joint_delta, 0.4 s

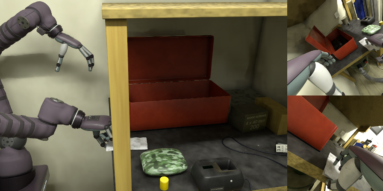R joints -1 -6 36 139 -97 45 109, 515 -60 3, 45 -5 -89, 89 -10 45, 28, tips 15 11 140, 15 73 140, 7 35 80, -9 32 71, -22 32 62. L joints -1 -20 33 91 -24 84 26, 364 197 222, 0 0 -100, -100 0 0, 114, tips 15 24 137, 21 -109 141, 4 -109 141, -13 -110 136, -28 -111 118. Torso joints 334. Camera 503 -799 493, 15 91 -38, 99 -16 0

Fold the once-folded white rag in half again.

R495489503492526499476481t500513500i500487500m500500500r500500500l500500500
